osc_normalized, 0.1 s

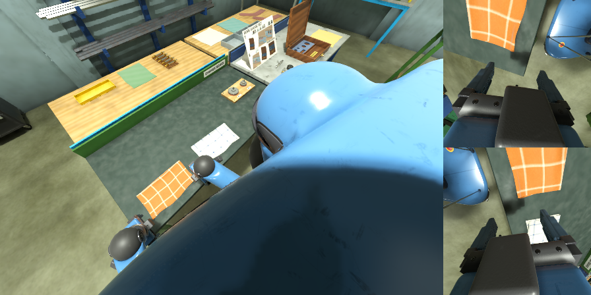R 318 -156 112, 28 0 -96, 96 0 28, 94. L 312 142 114, 29 0 -96, -96 0 -29, 94. Base. Camera 75 -49 805, 34 -37 -87, -74 -67 0

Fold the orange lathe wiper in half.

[-0.002, -0.023, 0.019, -0.003, -0.034, 0.001, -1.00, -0.007, 0.020, 0.022, 0.002, -0.025, -0.002, -0.98, 0.000, 0.000, 0.000]
